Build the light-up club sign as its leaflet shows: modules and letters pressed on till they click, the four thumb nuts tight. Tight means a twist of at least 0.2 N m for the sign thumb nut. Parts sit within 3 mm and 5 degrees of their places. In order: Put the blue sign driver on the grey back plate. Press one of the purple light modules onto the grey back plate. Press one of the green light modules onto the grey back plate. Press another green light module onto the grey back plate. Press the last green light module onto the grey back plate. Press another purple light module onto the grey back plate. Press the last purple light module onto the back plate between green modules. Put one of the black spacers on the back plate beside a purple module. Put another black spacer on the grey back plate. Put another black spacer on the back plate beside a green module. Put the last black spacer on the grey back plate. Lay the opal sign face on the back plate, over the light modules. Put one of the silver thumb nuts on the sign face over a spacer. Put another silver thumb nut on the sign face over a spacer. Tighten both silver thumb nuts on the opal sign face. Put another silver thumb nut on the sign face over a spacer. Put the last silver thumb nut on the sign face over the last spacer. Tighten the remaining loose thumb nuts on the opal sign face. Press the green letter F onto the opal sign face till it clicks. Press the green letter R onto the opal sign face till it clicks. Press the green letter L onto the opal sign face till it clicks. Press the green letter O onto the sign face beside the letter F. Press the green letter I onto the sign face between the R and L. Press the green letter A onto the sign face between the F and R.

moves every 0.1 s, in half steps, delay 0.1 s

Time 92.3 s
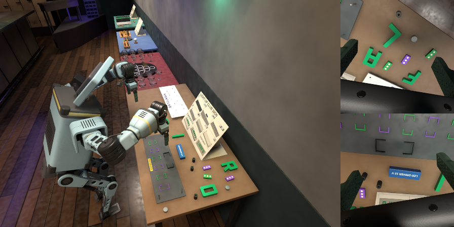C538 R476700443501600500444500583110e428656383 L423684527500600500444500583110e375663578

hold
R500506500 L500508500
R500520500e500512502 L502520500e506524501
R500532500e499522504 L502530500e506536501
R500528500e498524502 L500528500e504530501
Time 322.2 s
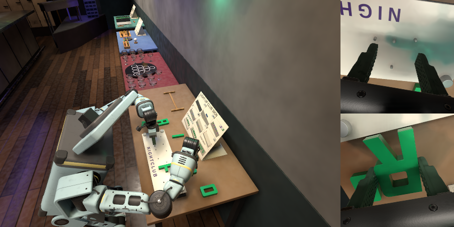C538 R513732413500600500473500596058e480694346 L459732474504600500485501599056e414689541

R441492565e502490539 L460502596502506502500
R440492563 L460502596500506502500
R440492563 L460504596500506502500
R442494564 L462506596502506502500
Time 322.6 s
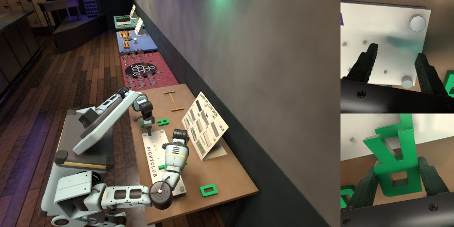C538 R500731427500600500473500596058e480692356 L450733495503600499489501599056e394692553

R442496564 L462506596502506500500
R442496564 L462506596502506500500
R441498565 L460510596502506502500
R441500565e489492555 L460514596500506502500
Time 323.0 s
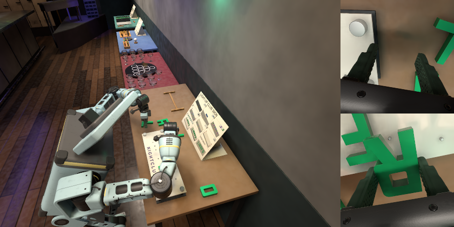C538 R487730441500600500473500596058e479692369 L442734517502600500494500600056e374694558

R442504564 L460516594500506502500
R448512555 L464520584502506502500
R461526541 L472526568
R477528524 L483530543502502500500
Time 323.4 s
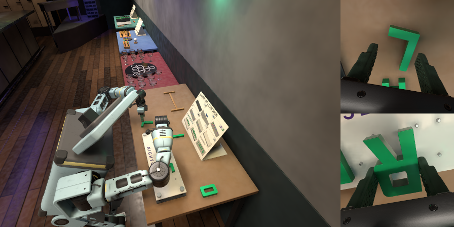C538 R474733455500600500473500596058e476693380 L433739538500600500499500600056e359695559

R492524511502498500500 L494528517
R498518502 L500520502
R500510498 L500512500500500500500
R500504500 L500506500
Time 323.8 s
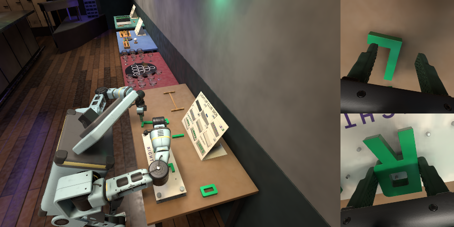C538 R473737456499600500472499596058e476695380 L432744540500600500500500600056e357696559

hold
hold
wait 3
R500498498
hold
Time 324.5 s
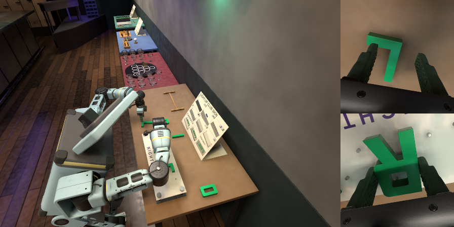C538 R473737456499600501472499596058e476695380 L432744540500600500500500600056e357696559

hold
hold
R506512501500502500500 L516510499500500500484
R509522504 L533520499
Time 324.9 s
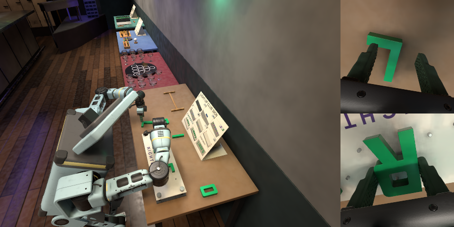C538 R474739456500600500473499596058e476696380 L435745540500600500500500600043e359696559

R507522504500502500500 L537526499
R502514500 L529526500
R500510500 L513528499
R500510500 L504532499
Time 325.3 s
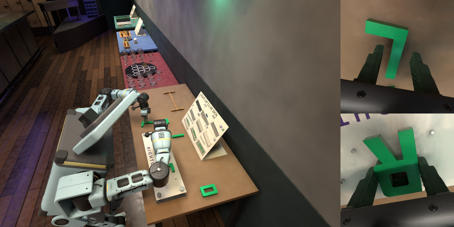C538 R474742457500600501474499597058e476698380 L440751540500600500500500600040e364698559

R500510500 L500528500
R500508500 L500518500
R500508500 L500508500
R498508500
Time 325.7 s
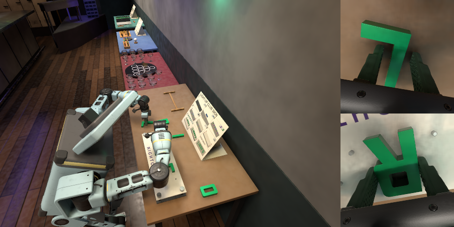C538 R475743457500600500474499597058e476699380 L440755540500600500500500600040e365699559

hold
hold
hold
R500502500 L500500502500498500460
R500498500
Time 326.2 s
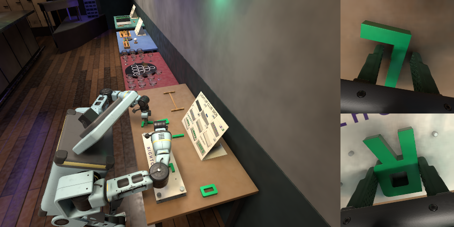C538 R474744456500600500474500597058e476699380 L440755540500600500499500600030e364699559

L500500500
hold
hold
R500498500500500500523
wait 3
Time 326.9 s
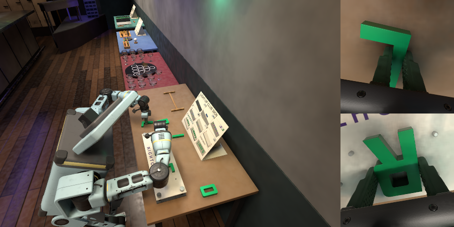C538 R474744456499600500474500597058e476699380 L440755540500600500499500600016e364699559

hold
hold
hold
hold
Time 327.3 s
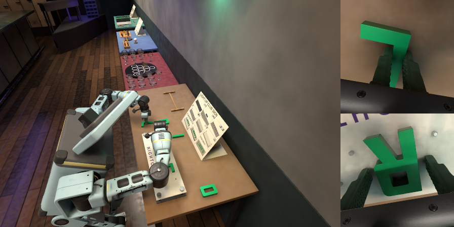C538 R474743456500600500474500597081e476699380 L440755540500600500499500600016e364699559

R500498500 L500498500
R500484500 L500488500e498490502
R503466496e501476494 L500474498
R519458479 L501458494
R539458459 L505450487
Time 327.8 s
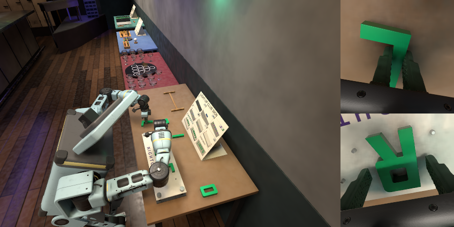C538 R476737455500600500474500597081e477695379 L440750539500600500499500600016e365696559

R555472442 L515452468500496500500
R566480430 L522458452500492500500
R571490425 L526466442500490500500
R571494425e509496435 L525470438500490500500
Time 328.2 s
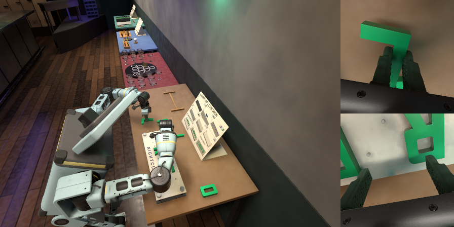C538 R490732440500600500474499597081e480693366 L444740530501600500494500600016e372695559

R571496425e506494434 L525474438500492500500
R569496424 L525478438498492500500
R571498425500502500500 L528478436498490500500e556484487
R570502427 L528482436500490500500
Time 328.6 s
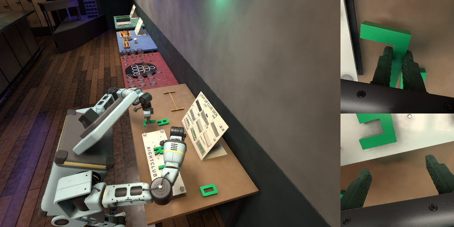C538 R505732424499600501474499597081e480693352 L449735516501600500487500599016e384693556

R571504425 L528482436500490500500
R569506424 L528484436500492500500
R568508426 L528488436500492500500
R570512427e494498468 L526492434498490500500
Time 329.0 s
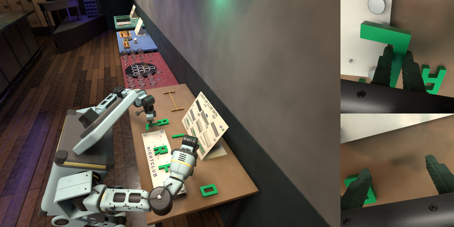C538 R520733407499600501475499597081e480694344 L455732502501600500480500598016e398691552

R570516427e497496477 L528496434498490500500
R566520428 L527504438500490500500
R553528442 L520518453
R540534457 L512528470500496500500e521506488
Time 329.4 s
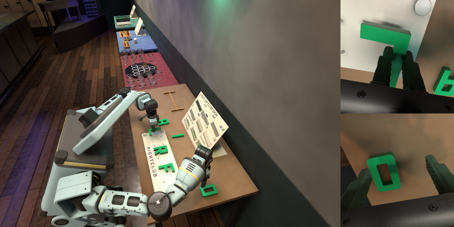C538 R534738392499600501475499597081e479695340 L461733489500600500473500596016e409691545

R521530480 L505524487e509504494
R507524495 L500518498e500504500
R500516502 L498512500
R500510502 L500506500
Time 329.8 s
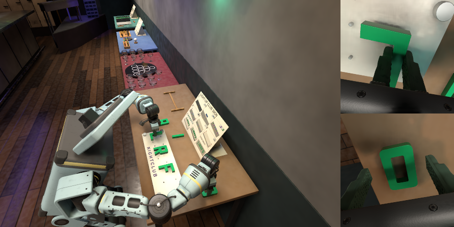C538 R537743389499600501475499597081e479697339 L461737487501600500472500596016e410692545

hold
hold
hold
R518520504 L504510503
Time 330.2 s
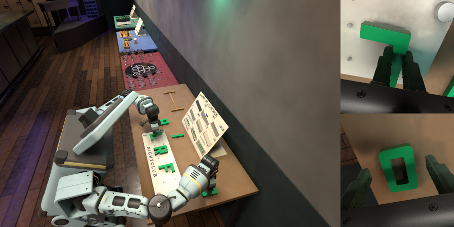C538 R537743389500600500475499597081e479697339 L461738487501600500472500596016e410692545

R535540507500502500500 L505520503
R527546506 L506522501
R510538502 L502514500
R500526500 L498508500
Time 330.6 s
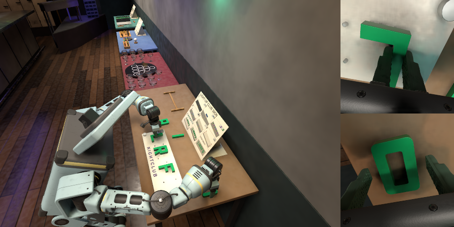C538 R542753390499600500476499597081e480701345 L462742487501600500472500596016e410694545

R498516500 L498508500
R500510500 L500510500
L500510500
L500510500
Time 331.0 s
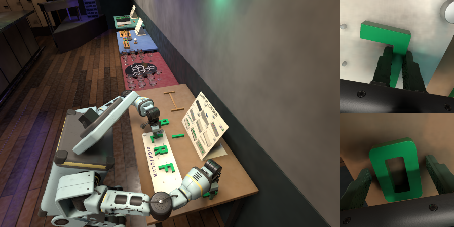C538 R542755390500600500476499597081e480702345 L462743487501600500473500596016e410695545

L500508500
hold
L500504502
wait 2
R500500500500500500460 L500502502
R500500500500500500460 L500500502
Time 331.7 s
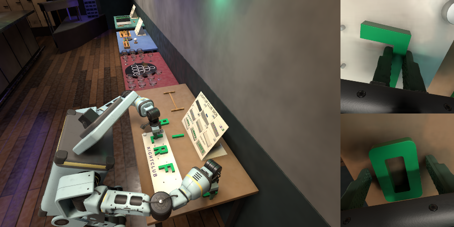C538 R542754390500600501476499597073e480702345 L462744487501600500473500596016e410696545

R500500502500500500460 L500498502
R500500502500500500460
R500500502500500500490
R500500500500500500490
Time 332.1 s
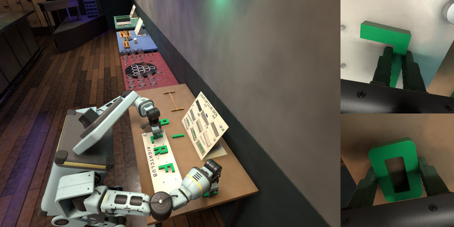C538 R542755390500600501476499597057e480702345 L462744487501600500473500596016e410696545

R498500500500500500490
hold
R500500500
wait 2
L500498502500500500524
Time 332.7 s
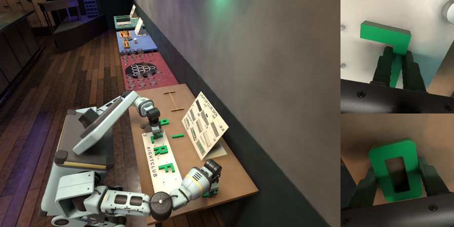C538 R542755390500600501476499597057e480702345 L462744487501600500473500596016e410696545

hold
hold
hold
R500498500 L500498500
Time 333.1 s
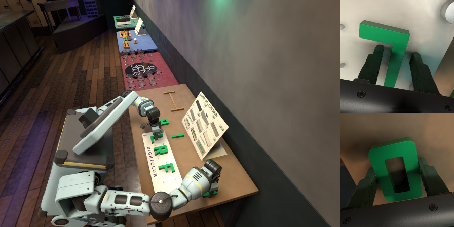C538 R542755390500600501476499597057e480702345 L462744487500600500473500596040e410695545

R500492500 L500482500
R500484500 L504466501
R500474500 L527456510500502500500
R500468500 L552458517500504500500
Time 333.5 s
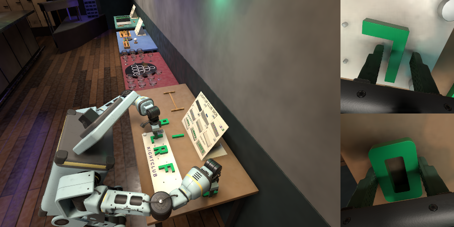C538 R542752390500600500476499597057e480701345 L463739488501600500473500596040e411693544

R500462500 L576472526500504500500
R500460500 L593490534500504500500e537492471
R500460500e502474502 L597506534500506500500e542494464
R500460500 L595516534e543500460
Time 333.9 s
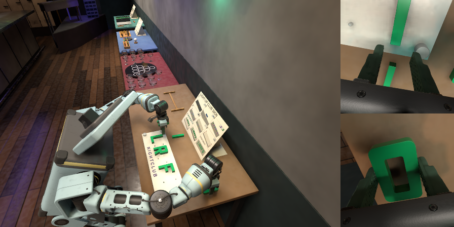C538 R542743390500600501476499597057e480697345 L483734495500600499477501597040e419691537

R502462500 L578528528502504498500
R500474500 L555538520
R500480500 L529534510500502498500
R500486500 L509528504
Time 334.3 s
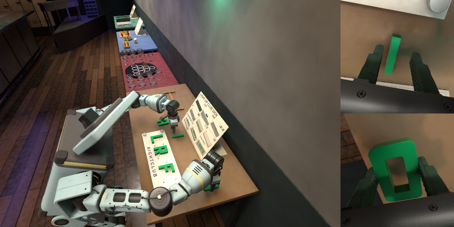C538 R542737390500600501476499597057e480693346 L496740499500600500479500598040e426693531

R500490500 L502518502
L500510500
hold
R500500500
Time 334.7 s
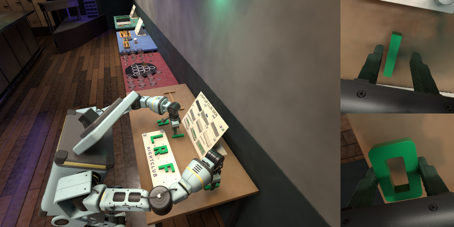C538 R542735390500600501475499597057e480692346 L496743499500600500479500598040e426695531

hold
hold
L520520502
L536540503500498500500
L528546502
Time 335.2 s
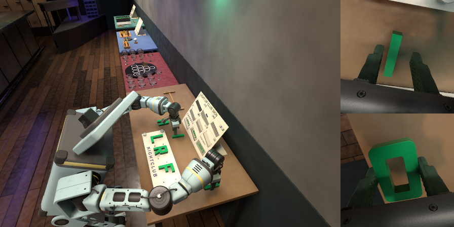C538 R542735390500600501476499597057e480692346 L500747499500600500478500598040e428697528

L510538502
L500528502
L500518500
hold
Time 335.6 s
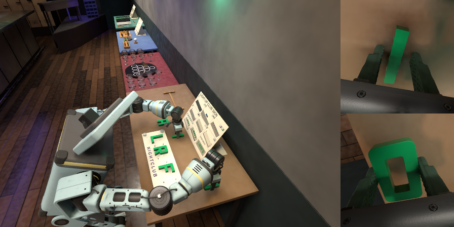C538 R542735390500600501476499597057e480692346 L501754500500600500478500598040e429700527

L500502500
hold
hold
L500500500500500500460
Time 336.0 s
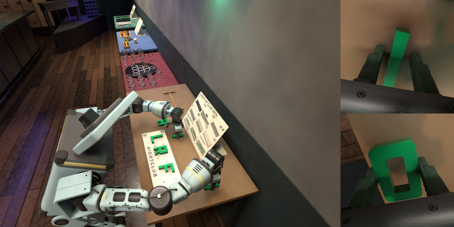C538 R542735390500600501476499597057e480692346 L501754500500600500478500598039e429700527

hold
hold
hold
R498500502 L500498500
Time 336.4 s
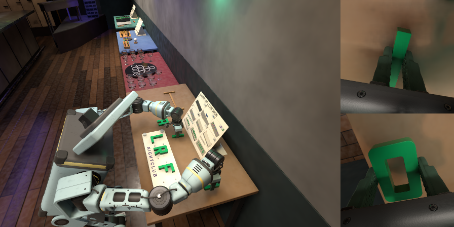C538 R542735390500600501476499597057e480692346 L501754500500600500478500598016e429700527

R485498503 L498484500
R468496506 L496466497
R447494507 L491444492e495468505
R430492512500498500500 L483432484500498500500e494460507
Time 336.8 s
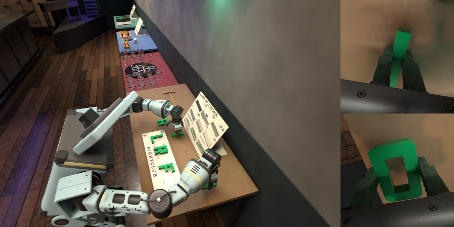C538 R534735392500600500475500597057e479693340 L500745498501600500478500598016e428697528

R419488514 L467428471
R413486515 L454436458500498500500
R411484516e491498465 L444444447500496500500
R411486516500498502500e492494472 L438458444
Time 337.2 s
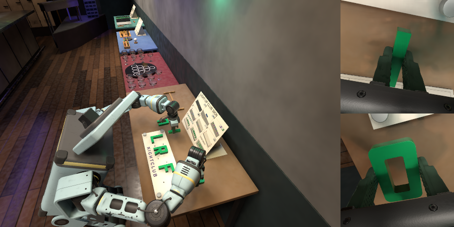C538 R515731395501600500474500597057e477694331 L489732489501600500476500597016e425690531

R412488519e494496480 L435472440500498502500
R410490518e495500485 L431484437498496502500
R411492516502498502500e495500485 L429494436498496502500
R413500515 L433506439
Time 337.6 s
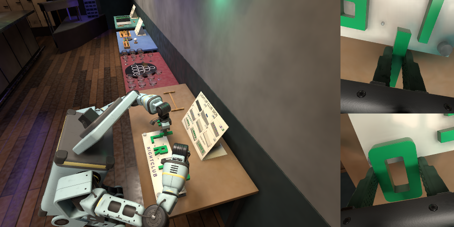C538 R498730398500600501473499596057e476693327 L476729477501600500474500596016e423688533

R432516512 L447520450500498502500
R455528511 L465532464
R478530506 L481534482
R493524503 L493526494
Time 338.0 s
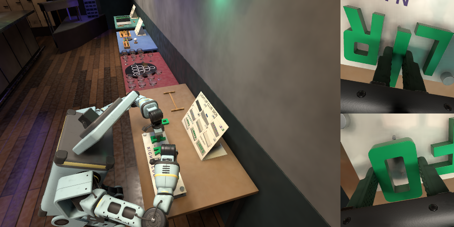C538 R487735401500600501473499596057e476696326 L467735469500600500473500596016e424691533

R500514500 L500516500
R502506500 L502508500
hold
R500502500 L500500500
